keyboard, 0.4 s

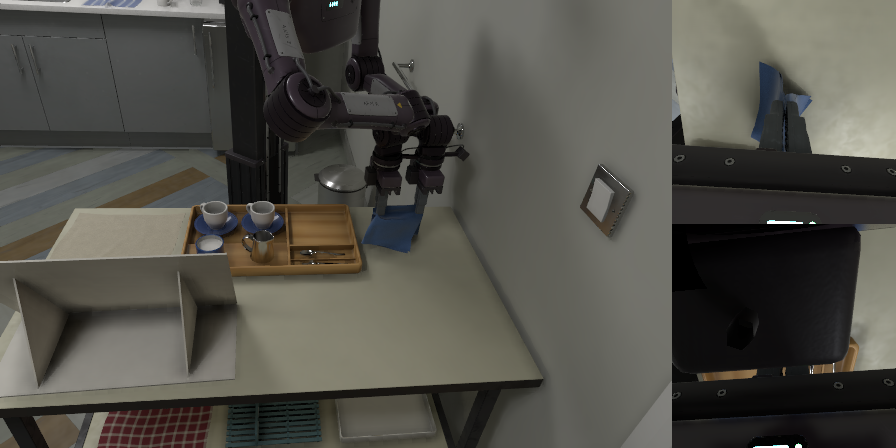R 153 650 980, 0 100 0, 20 0 -98, 3. L 252 652 1000, 0 100 0, 20 0 -98, 3. Base. Camera 758, 4 58 81, 100 -7 0

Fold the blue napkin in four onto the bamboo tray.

R> d3 r27 s8 q11 L> a4 r28 w9 q11 x2
